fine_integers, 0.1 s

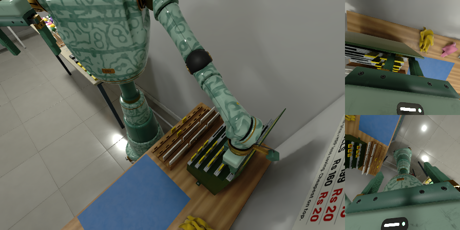R 342 -65 714, 0 0 -100, 0 -100 0, 110. L 549 539 393, 17 18 -97, 74 -67 0, 35. Base. Camera 728 337 959, -57 -4 -82, -3 100 -3
34199,-6458,71439,-31415,-8,21,11000,54864,53947,39335,-27635,-12261,-3481,3472,0,0,0

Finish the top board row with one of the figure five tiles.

34189,-6481,71442,-31413,-8,13,11000,54929,53973,39316,-27633,-12259,-3482,2486,15,-1,-3
